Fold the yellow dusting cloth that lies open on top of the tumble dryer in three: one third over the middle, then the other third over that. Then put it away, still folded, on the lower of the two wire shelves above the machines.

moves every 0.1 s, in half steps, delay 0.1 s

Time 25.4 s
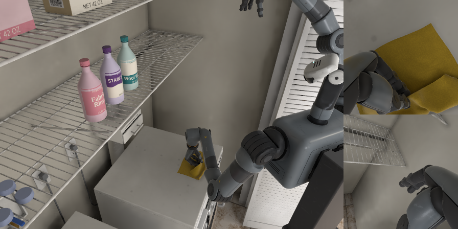C536 R588568535500600500462500593096t517487622i529606624m506607625r482607621e654584481 L542771505565575487572434478000t516464625i524451624m506450626r487453621e553724418

L527502495506508501500
L517500497503504501500
hold
hold
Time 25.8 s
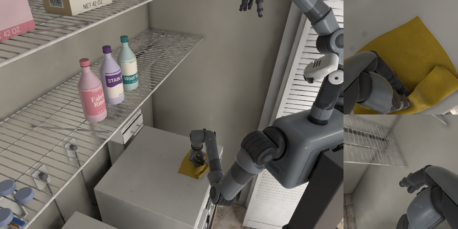C536 R588568535500600500462500593096t517487622i529606624m506607625r482607621e654584481 L547772504563576486571436472000t516464625i524451624m506450626r487453621e555725415

hold
hold
L506500499493506504500
L513500494487510506500
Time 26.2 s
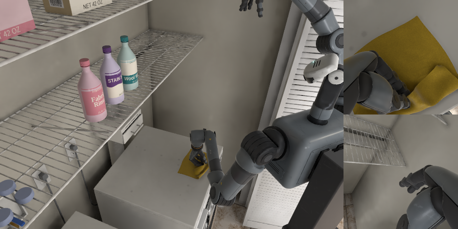C536 R588568535500600500462500593096t517487622i529606624m506607625r482607621e654584481 L547772504563576486571436472000t516464625i524451624m506450626r487453621e555725415

L515500493483512506500
L513502494483512506500
L508500498489508505500
hold
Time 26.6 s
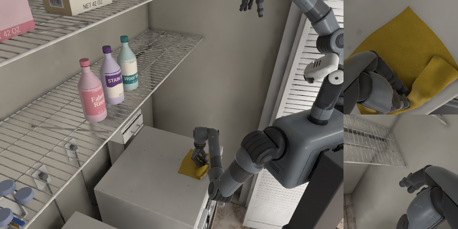C536 R588568535500600500462500593096t517487622i529606624m506607625r482607621e654584481 L550772502558576471571435473000t516464625i524451625m506450626r487453621e553725419

hold
hold
hold
hold
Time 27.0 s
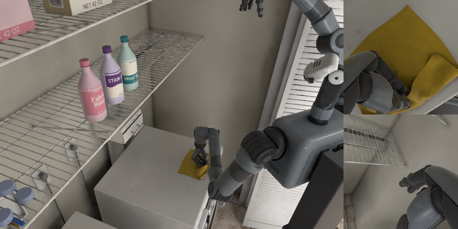C536 R588568535500600500462500593096t517487622i529606624m506607625r482607621e654584481 L550772502558576471572436473000t516464625i524451625m506450626r487453621e553724420

L491498505507504503500
L482496509513510506500
L477496509514512508500
L480496510514512508500
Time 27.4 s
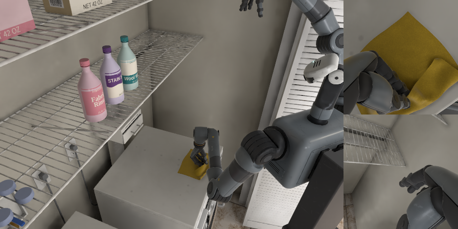C536 R588568535500600500462500593096t517487622i529606624m506607625r482607621e654584481 L548771504554580473572439466000t516464625i524451625m506450626r487453621e552724419

L480496510514512508500
L479496508513510506500
L479500504506502499500
L478502502498494489500
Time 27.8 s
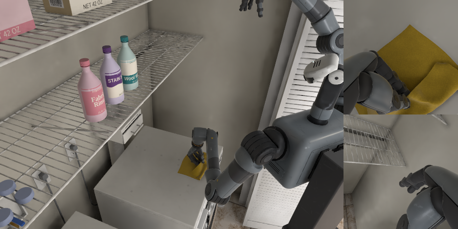C536 R588568535500600500462500593096t517487622i529606624m506607625r482607621e654584481 L543771505548584476571446455000t516464625i524451624m506450626r487453621e549723416

L478504502493490485500
L477506500492488486500
L477506500492488486500
L478504499493490485500
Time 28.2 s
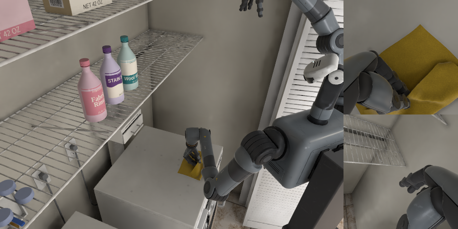C536 R588568535500600500462500593096t517487622i529606624m506607625r482607621e654584481 L538772506558578477569437463000t516464625i524451624m506450626r487453621e548723419

L488502500496494490500
L496500500
hold
hold
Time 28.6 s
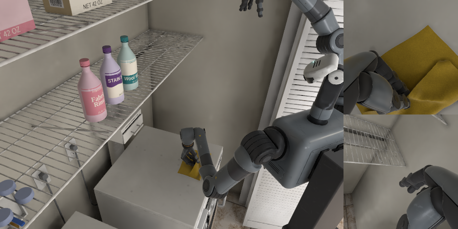C536 R588568535500600500462500593096t517487622i529606624m506607625r482607621e654584481 L536772506564574477566432468000t516464625i524451625m506450626r487453621e548722421

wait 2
Lt502486495i500505498m500503497r500498500
Lt501495497i500496500m500495498r499492500
Lt501504498i501494499m500488500r499488500
Lt501506499i501486501m500488500r499485501
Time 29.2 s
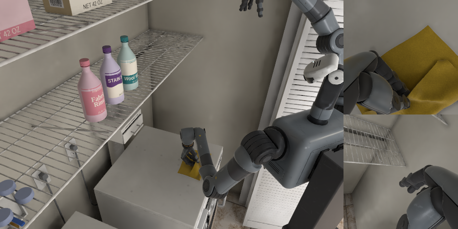C536 R588568535500600500462500593096t517487622i529606624m506607625r482607621e654584481 L536772506564574477566433467000t516463624i524450625m506448624r487448621e548722421

Lt501508500i501486500m500491500r499492500
Lt500504500i501490500r500495500
Li500497500r500499499
hold
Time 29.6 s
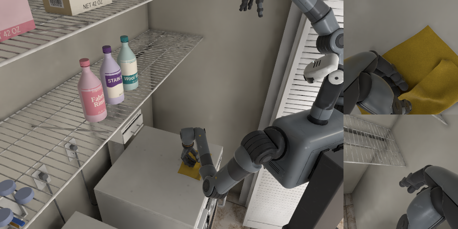C536 R588568535500600500462500593096t517487622i529606624m506607625r482607621e654584481 L536772506564574477566433467016t517470623i525436625m506437624r486437621e548722421

L496494500t500506500i500495500m500494500r499494500e491496501
L490484504t500511500i501489500m500488500r499490500
L484478505t500516500i501484500m500485500r499489500
L483478506t500518500i502483500m500484500r499486500
L489480505499496503500t500519500i502482500m500482500r499485501
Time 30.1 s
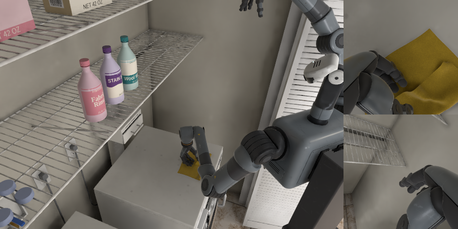C536 R588568535500600500462500593096t517487622i529606624m506607625r482607621e654584481 L534769506564574477566433467036t517479623i526427625m506426624r485428621e546721422

L497482502499492506500t500519500i502482500m500482500r498483501
L502484499498484513500t500517500i502482500m500481500r498479500
L506488499495476519500t500516498i501488499m500483500r498482499
L510494496495474522500i501492499
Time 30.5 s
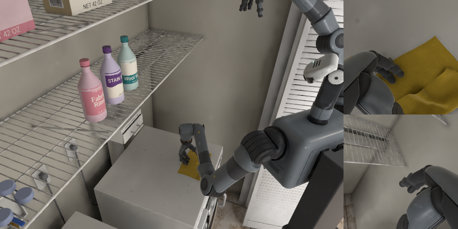C536 R588568535500600500462500593096t517487622i529606624m506607625r482607621e654584481 L532765507561577481572436472082t516502624i528403625m506404625r483407622e546721422

L511496495496474521500i500495499r499493499
L513496494496472521500
L514496496496472521500
L517496497497472523500
